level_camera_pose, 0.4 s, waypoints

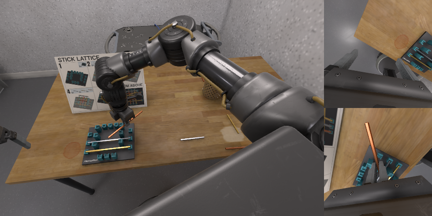R -167 580 366, 0 100 0, 73 0 -68, 8. L -530 490 189, 0 100 0, 90 0 44, 110. Base. Head -26 52. Camera 664, 0 79 62, 100 0 0
R458645342500600500573500432008 L367622297500600500590500544110 B500500500 E500500

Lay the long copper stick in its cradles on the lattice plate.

R445646339500600500535500406000
